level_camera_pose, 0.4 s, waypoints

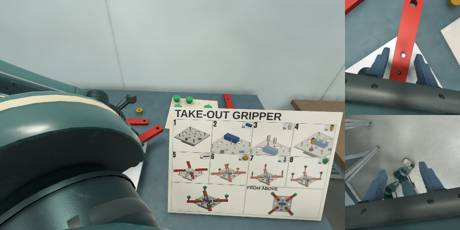R 485 357 -226, 0 100 0, -5 0 -100, 60. L -128 446 397, 30 92 26, 66 0 -76, 48. Base. Head 50 40. Camera 524, 0 64 77, 100 0 0
R621589193500600500495500400060 L468611349530592526566500424048 B500500500 E500500

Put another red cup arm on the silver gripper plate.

L468607349
